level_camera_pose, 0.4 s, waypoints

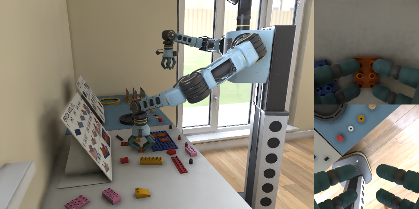R 73 194 1531, 0 100 0, 43 0 90, 22, tips 19 -19 109, 19 19 109, -19 20 109, -19 -20 109. L -82 510 1019, 0 100 0, -100 0 -4, 14, tips 19 15 110, 19 -16 110, -19 -16 110, -19 15 110. Base. Camera 511, 0 27 96, 100 1 0
R518549633500600500543500590022t500500500i500500500m500500500r500500500 L480627505500600500400500496014t500500500i500500500m500500500r500500500 B500500500

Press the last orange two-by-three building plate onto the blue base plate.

L480624505500600500400500496000t500492493i500512491m500512491r500489491
